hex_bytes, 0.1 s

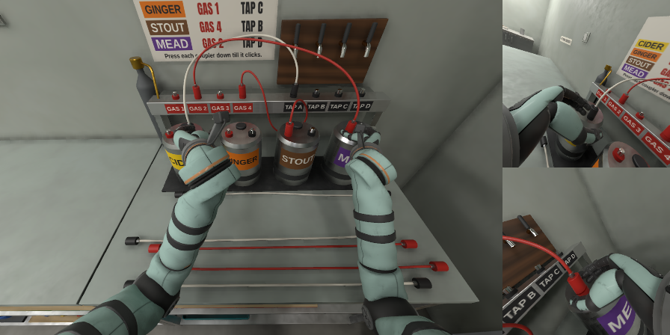R 288 316 454, -26 24 94, 97 3 26, 37, tips 13 14 105, 18 64 105, 3 64 105. L -124 258 375, 19 35 92, 98 0 -21, 37, tips 12 -14 104, 18 -64 105, 3 -64 106. Base. Head 0 32. Camera 532, -1 72 70, 100 1 0

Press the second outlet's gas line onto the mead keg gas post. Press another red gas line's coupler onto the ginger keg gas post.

80B8207B98028138088988008008008008008008008008008178457C580680E8148A78008008008008008008008008006EB80F800800800
